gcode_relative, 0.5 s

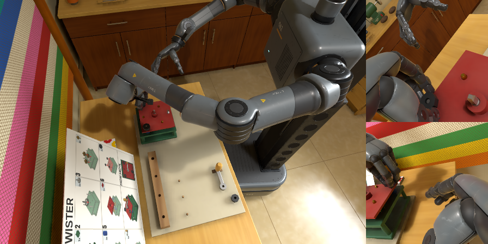R 526 -114 116, -9 80 -60, 100 9 -3, 96, tips 17 -13 122, 29 106 123, 6 107 125, -18 107 121. L 633 57 116, 1 0 -100, 18 98 0, 19, tips 18 -29 123, 25 -66 124, 6 -63 124, -14 -42 56. Base. Camera 508 615 827, -4 -55 -84, -100 4 2

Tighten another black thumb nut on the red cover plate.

T2 G91 G1 X-0.3 Y0.1 Z0.2 A-0.2 B0.4 C-26.4 S4.3
T2 M100 (thumb) -1.1 -0.6 -0.1
T2 M100 (index) 0.1 1.0 -0.5
